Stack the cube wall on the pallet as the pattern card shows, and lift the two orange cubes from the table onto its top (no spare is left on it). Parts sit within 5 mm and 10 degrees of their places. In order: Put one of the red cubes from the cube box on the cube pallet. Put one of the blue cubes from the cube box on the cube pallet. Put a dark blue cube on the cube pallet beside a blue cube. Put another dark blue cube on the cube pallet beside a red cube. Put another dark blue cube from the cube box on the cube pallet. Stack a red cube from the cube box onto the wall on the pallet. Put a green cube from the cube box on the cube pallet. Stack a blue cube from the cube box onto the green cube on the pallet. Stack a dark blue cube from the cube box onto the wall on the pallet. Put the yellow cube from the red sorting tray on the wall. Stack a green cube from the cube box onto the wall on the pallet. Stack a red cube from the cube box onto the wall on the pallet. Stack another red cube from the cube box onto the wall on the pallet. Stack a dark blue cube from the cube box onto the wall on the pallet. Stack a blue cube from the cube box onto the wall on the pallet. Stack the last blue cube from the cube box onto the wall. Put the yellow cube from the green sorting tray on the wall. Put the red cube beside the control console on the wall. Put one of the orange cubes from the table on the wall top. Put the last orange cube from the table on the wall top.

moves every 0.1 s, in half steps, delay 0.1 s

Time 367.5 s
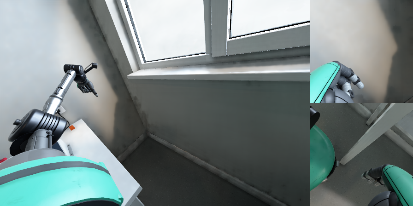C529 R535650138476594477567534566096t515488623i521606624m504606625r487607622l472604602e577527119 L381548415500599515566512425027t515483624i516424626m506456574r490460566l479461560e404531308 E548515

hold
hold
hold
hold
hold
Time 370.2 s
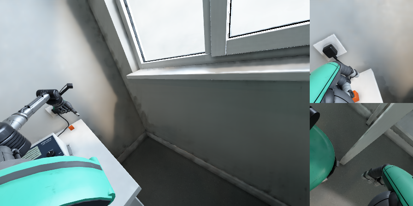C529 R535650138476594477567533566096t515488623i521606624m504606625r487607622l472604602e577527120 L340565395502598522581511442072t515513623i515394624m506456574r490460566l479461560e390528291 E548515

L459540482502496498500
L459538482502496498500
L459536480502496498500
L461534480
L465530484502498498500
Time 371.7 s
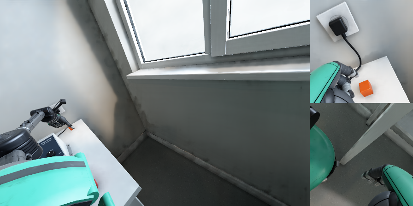C529 R535650138476594477567533566096t515488623i521606624m504606625r487607622l472604602e577527120 L324581390505596526584510446072t515513623i515394624m506456574r490460566l479461560e392536296 E548515

L496522508
L496522504
L498522502
L500520502
L500514500
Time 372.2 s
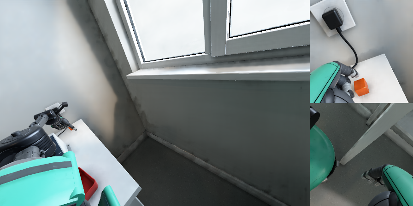C529 R535650138476594477567533566096t515488623i521606624m504606625r487607622l472604602e577527120 L323587391506596527584510447072t515513623i515394624m506456574r490460566l479461560e395540300 E548515

L500508500
hold
hold
hold
L498502500
L498504500
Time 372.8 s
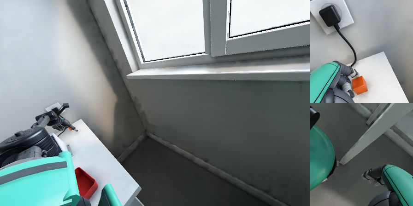C529 R535650138476594477567533566096t515488623i521606624m504606625r487607622l472604602e577527120 L323588391506596527584510447072t515513623i515394624m506456574r490460566l479461560e396540301 E548515

L498504498
L500504498
hold
L500502500
hold
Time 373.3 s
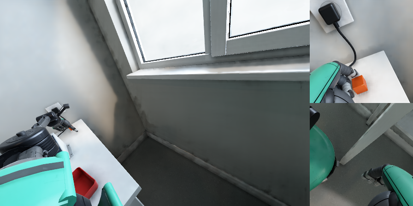C529 R535650138476594477567533566096t515488623i521606624m504606625r487607622l472604602e577527120 L323589391506596527584510447072t515513623i515394624m506456574r490460566l479461560e396541301 E548515

hold
hold
Lt500490502i499505502
L500498500t500484502i499511502
Lt500484501i500511501
L500498500t500489500i500512500
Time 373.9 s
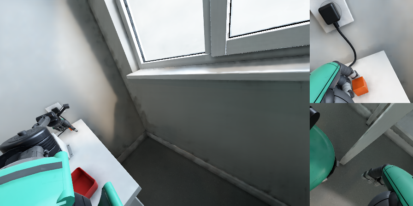C529 R535650138476594477567533566096t515488623i521606624m504606625r487607622l472604602e577527120 L323589391506596527584510447053t515499625i515404626m506456574r490460566l479461560e396541301 E548515

Lt500491500i500510500
Lt500488500i500512500
Lt500487500i500512500
Lt500490500i500511500
Lt500502500i500501500
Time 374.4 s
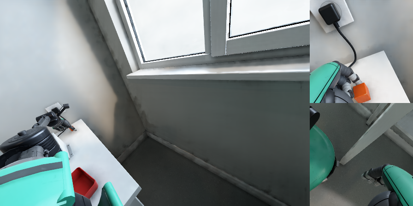C529 R535650138476594477567533566096t515488623i521606624m504606625r487607622l472604602e577527120 L323589391506596527584510447028t515482625i515422625m506456574r490460566l479461560e396541301 E548515

Lt501497499i501505499m500500499r500500499l500500499
Lt500501500i500503500m500500501r500499500l501500500
Lt500496500i500505500m500500501r500499500
Lt499500500i500501500m500500501r500500501
Lt500494499i500505499m500500499r500500499
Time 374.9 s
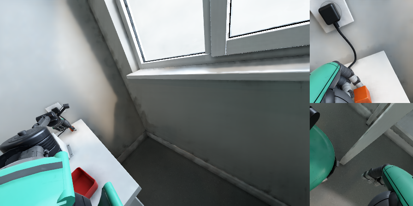C529 R535650138476594477567533566096t515488623i521606624m504606625r487607622l472604602e577527120 L323589391506596527584510447025t515481625i515426625m506456575r490459566l479461560e396541301 E548515

Lt500498500i500502500m500500499r500501500
Lt500497500i500502500
Lt501493499i501506499m500500498r500500498l500499498
Lt500499500i500501500m500500501r500499500l499500500
Lt500501500i500499500m500500501r500500501
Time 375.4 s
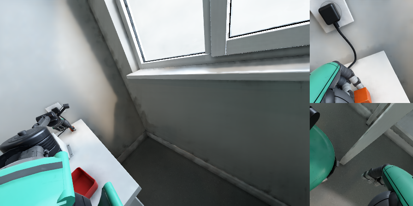C529 R535650138476594477567533566096t515488623i521606624m504606625r487607622l472604602e577527120 L323589391506596527584510447016t516475624i516431624m506457573r490460565l479461558e396541301 E548515

L500498500i499497501r500500501l500500501
L500496500
L500496500
L500496500
hold
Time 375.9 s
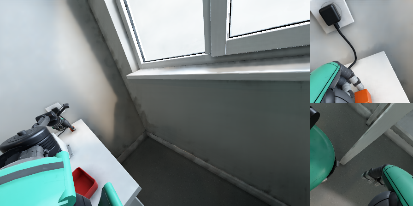C529 R535650138476594477567533566096t515488623i521606624m504606625r487607622l472604602e577527120 L323588391506596527584510447021t515478624i515428625m506457574r490460566l479461559e396541301 E548515

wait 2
Lt500495500i500505500
hold
Lt500495500i500505500
Lt500496500i500505500
Lt500496500i500505500
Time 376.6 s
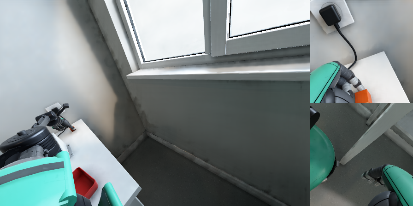C529 R535650138476594477567533566096t515488623i521606624m504606625r487607622l472604602e577527120 L323588391506596527584510447014t515473624i515433626m506457574r490460566l479461559e396541301 E548515

Lt500501500i500501500
Lt500496499i501505498m500500499
Lt500491498i501510497m500500497r500500497l500500498
Lt501487496i502513496
Li501511497m500500497r500500497l501500497
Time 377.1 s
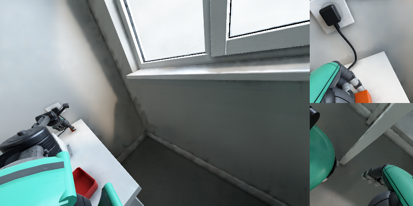C529 R535650138476594477567533566096t515488623i521606624m504606625r487607622l472604602e577527120 L323588391506596527584510447012t515473624i515436625m506456572r490460564l479461558e396541301 E548515

Lt501487496i502511497m500500497r500500497
Lt501487497m500500497r500500497l501499498
L500496500m500500497r500500497l500500498
L500488500i501512497m500500497r500500497l500500498
L502478500
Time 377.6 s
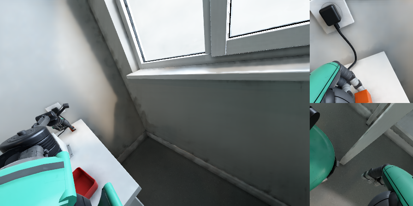C529 R535650138476594477567533566096t515488623i521606624m504606625r487607622l472604602e577527120 L323588391506596527584510447011t515472624i516435625m507456568r490460560l479460555e396540301 E548515

L504466498m500500497r500499497l500499498
L508456496
L514448497m500500497l500499498
L522442497
L528438497m500499498r499499499l500499499
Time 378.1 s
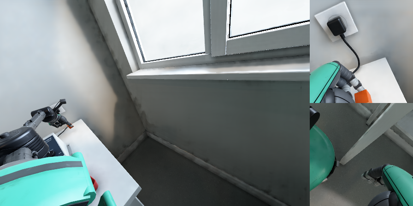C529 R535650138476594477567533566096t515488623i521606624m504606625r487607622l472604602e577527120 L325578391505596527584510447011t515472624i515435625m507456564r490459557l479459552e392534294 E548515

L532436497
L534440502
L538448510502502498500r500498499
L547460520500506498500
L557470527500508500500
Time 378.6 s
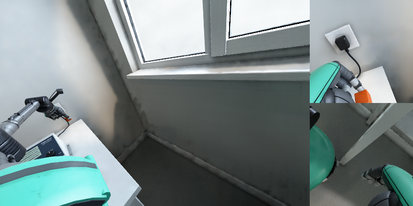C529 R535650138476594477567533566096t515488623i521606624m504606625r487607622l472604602e577527120 L334563391506596528584510446011t515472624i515435625m507455563r490457556l478458551e389528288 E548515

L563478529500508500500
L565482529500506500500
L565478531500506500500
L565476533500508500500
L567476531500508498500
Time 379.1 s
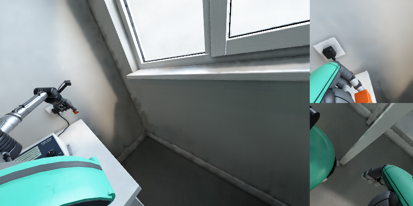C529 R535650138476594477567533566096t515488623i521606624m504606625r487607622l472604602e577527120 L350558398507596527580511441011t515471624i515435625m507455563r490457556l478458551e390525289 E548515

L567480531500508498500
L569482531500508500500
L565480531500508500500
L563478529500506500500
L561476527500506500500
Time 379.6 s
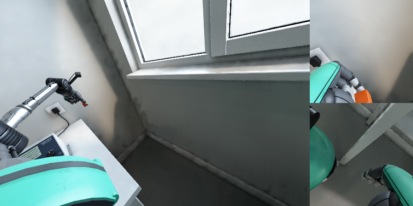C529 R535650138476594477567533566096t515488623i521606624m504606625r487607622l472604602e577527120 L367552405509596526576510436011t515471624i515435625m507455563r490457556l478458551e392524293 E548515

L563476527500508500500
L561478525500508500500
L557482523500506498500
L547486520502504498500
L535490516502504500500
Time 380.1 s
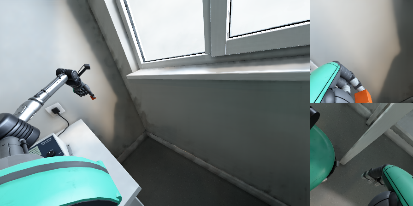C529 R535650138476594477567533566096t515488623i521606624m504606625r487607622l472604602e577527120 L382547410511596525573510432011t515471624i515435625m507455563r490457556l478458551e396525299 E548515

L522494509
hold
hold
L500500500
hold
L500498500 B499499500
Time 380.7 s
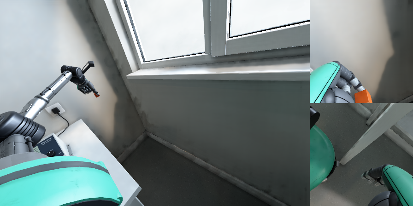C529 R535650138476594477567533566096t515488623i521606624m504606625r487607622l472604602e577527120 L386546412511596526572511431011t515471624i515435625m507455563r490457556l478458551e396526300 E548515

B494495499
B484486497
B473477494
B466471492
B463468492
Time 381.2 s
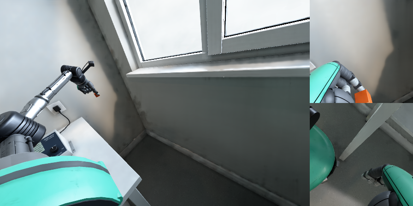C529 R535650138476594477567533566096t515488623i521606624m504606625r487607622l472604602e577527120 L386546412511596526572510431011t515471624i515435625m507455563r490457556l478458551e396526300 E548515

B465469493
B470475494
B480484495
L500506506498500500500 B490493498
L500506506 B493498500
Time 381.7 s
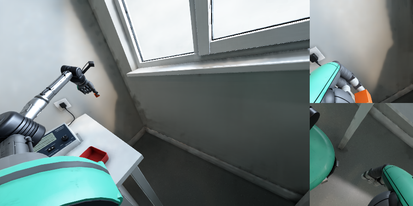C528 R535651139476594477567533566096t515488623i521606624m504606625r487607622l472604602e577528121 L386546412511596526572511431011t515471624i515435625m507455563r490457556l478458551e397526301 E548515

B486500502
B475499502
B465499503
B457499504
B450499506
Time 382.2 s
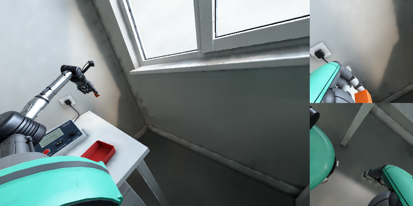C529 R535650138476594477567533566096t515488623i521606624m504606625r487607622l472604602e576527120 L386546412511596526572510431011t515471624i515435625m507455563r490457556l478458551e396526300 E548515

B443499506
B436498506
B431498506
B427498507
B425498508
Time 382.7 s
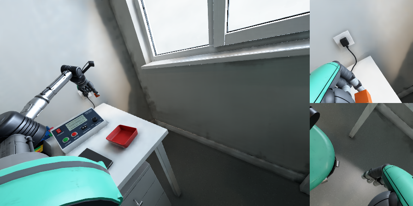C529 R535650138476594477567533566096t515488623i521606624m504606625r487607622l472604602e576527120 L386546412511596526572510431011t515471624i515435625m507455563r490457556l478458551e397526300 E548515

B424498508
B425498507
B427498507
B430498507
B434498507
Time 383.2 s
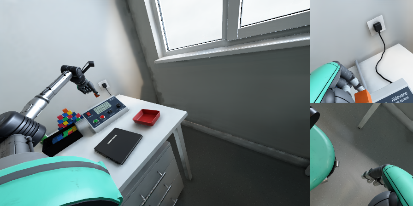C529 R535650138476594477567533566096t515488623i521606624m504606625r487607622l472604602e577527120 L386546412511596526572510431011t515471624i515435625m507455563r490457556l478458551e397526300 E548515

B440499506
B447499505
B455499504
B463499503
B473499503
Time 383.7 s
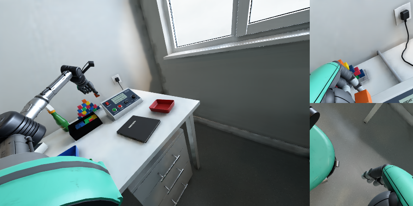C529 R535650138476594477567533566096t515488623i521606624m504606625r487607622l472604602e577528120 L386546412511596526572510431011t515471624i515435625m507455563r490457556l478458551e397526300 E548515

B482500502
hold
hold
hold
hold
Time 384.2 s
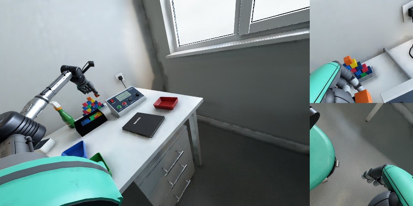C529 R535650138476594477567533566096t515488623i521606624m504606625r487607622l472604602e576527120 L386546412511596525572510431011t515471624i515435625m507455563r490457556l478458551e396526300 E548515

L498498498
hold
hold
hold
hold
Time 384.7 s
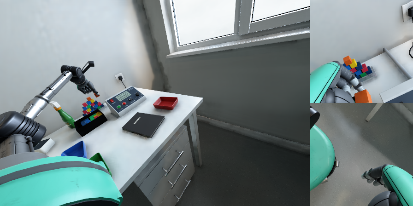C529 R535650138476594477567533566096t515488623i521606624m504606625r487607622l472604602e577527120 L386546412511596526572510431011t515471624i515435625m507455563r490457556l478458551e397526300 E548515

hold
Lt500488497 B500501500
B500507502
B500519505
B499534508
B498545510
B498551512
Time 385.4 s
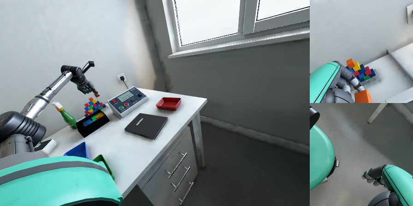C529 R534651138476594477567533566096t515488623i521606624m504606625r487607622l472604602e574527123 L386546412510596526572511431011t515472624i515435625m507455563r490457556l478458551e394526302 E548515

B499551513
B499547512
B499539509
B499528506
hold
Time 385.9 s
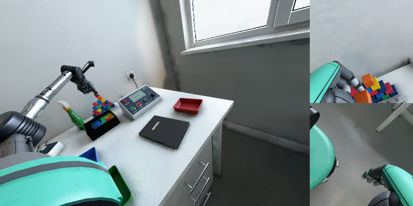C529 R535650138476594477567533566096t515488623i521606624m504606625r487607622l472604602e577527120 L386547412511596525572510431011t515472624i515435625m507455563r490457556l478458551e396526300 E548515

hold
hold
hold
hold
hold
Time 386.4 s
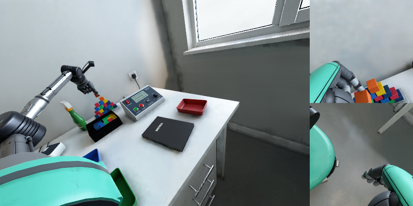C529 R535650138476594477567533566096t515488623i521606624m504606625r487607622l472604602e576527120 L386546412511596526572510431011t515472624i515435625m507455563r490457556l478458551e396526300 E548515

hold
hold
L492498504
L481502511
L471504517498498500500
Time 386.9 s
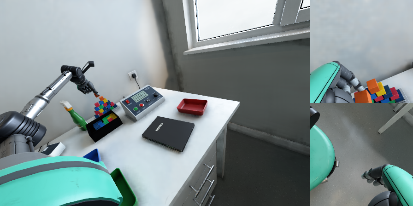C529 R535650138476594477567533566096t515488623i521606624m504606625r487607622l472604602e577527120 L385546413511596526572510431011t515472624i515435625m507455563r490457556l478458551e397526301 E548515

L469504521
L467504521498498502500
L467506521500498502500
L469508519500496502500
L473512517
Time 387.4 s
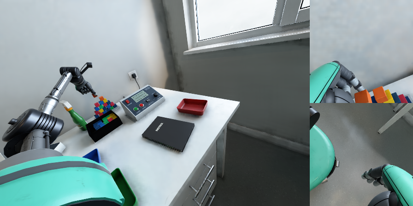C529 R535650138476594477567533566096t515488623i521606624m504606625r487607622l472604602e577527120 L377548418510596524573509432011t515472624i515435625m507455563r490457556l478458551e406533311 E548515

L483518511498498500500
L492516508
L498512504
L498508502
hold
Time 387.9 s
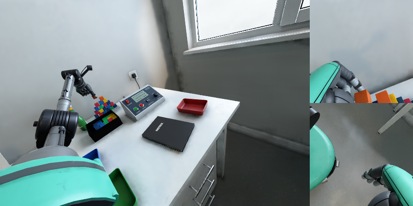C529 R535650138476594477567533566096t515488623i521606624m504606625r487607622l472604602e577527120 L374551420510597523573509433011t515472624i515436625m507455563r490457556l478458551e411535315 E548515

hold
hold
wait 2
L498498500
hold
hold
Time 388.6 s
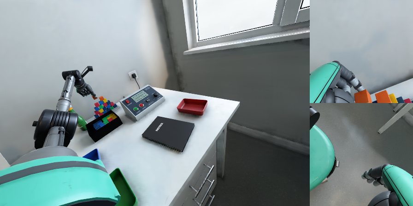C529 R535650138476594477567533566096t515488623i521606624m504606625r487607622l472604602e577527120 L374552420510597524573509433011t515472624i515436625m507455563r490457556l478458551e410535315 E548515

hold
L502502500
L502506502
L500512502
L500516502
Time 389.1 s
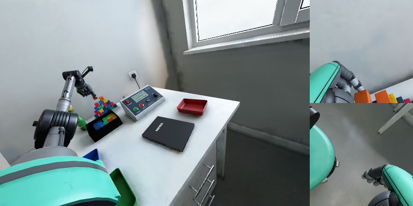C529 R535650138476594477567533566096t515488623i521606624m504606625r487607622l472604602e577527120 L374553420510597524573509433011t515472624i515436625m507455563r490457556l478458551e410536314 E548515

L500518500
L502518500
L500516500
L502514500500500500500
L502512500t502488497
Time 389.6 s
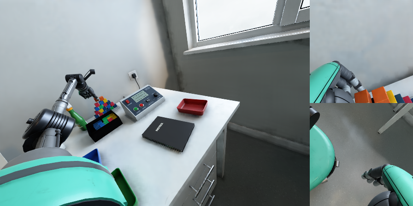C529 R535650138476594477567533566096t515488623i521606624m504606625r487607622l472604602e577527120 L374558421510597523574509433011t515472624i515436625m507455563r490457556l478458551e407534312 E548515

L500508500
hold
hold
hold
L500502500
L500506500
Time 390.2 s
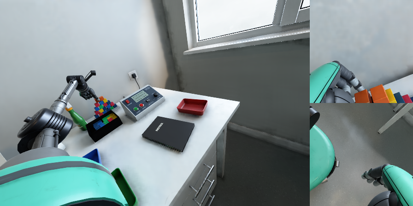C529 R535650138476594477567533566096t515488623i521606624m504606625r487607622l472604602e577527120 L374559421510597524574509433011t516472624i515436625m507455563r490457556l478458551e406533311 E548515

L500506498
L500504498
hold
L500502500
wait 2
Lt500491498i502509498
